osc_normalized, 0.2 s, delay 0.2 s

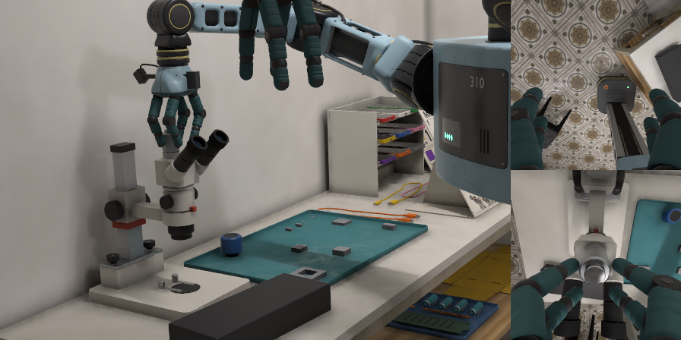R 493 -395 317, 1 0 -100, -75 -67 0, 35, tips 19 -25 131, 19 25 131, -19 23 130, -19 -23 131. L 495 237 484, 0 0 -100, 0 -100 0, 112, tips 19 66 131, 19 -66 131, -19 -66 131, -19 66 131. Base. Camera 773 1108 567, -27 -94 -20, -96 28 -5

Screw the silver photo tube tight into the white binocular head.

[0.030, -0.032, 0.002, 0.002, 0.002, 0.337, 0.38, 0.000, 0.000, 0.000, 0.000, 0.000, 0.000, 0.000, 0.000, 0.000, 0.000, 0.000, 0.000, 0.000, 0.000, 0.000, 0.000, 0.000, 0.000, -1.00, 0.000, 0.000, 0.000, 0.000, 0.000, 0.000, 0.000, 0.000, 0.000, 0.000, 0.000, 0.000, 0.000, 0.000, 0.000]
